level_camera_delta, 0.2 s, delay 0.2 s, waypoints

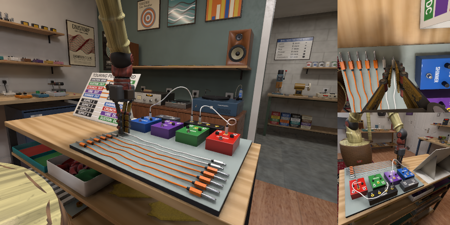R -179 214 668, 0 100 0, 54 0 84, 9. Camera 253, 1 20 98, 100 -4 0

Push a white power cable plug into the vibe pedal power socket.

R519435497506487489491
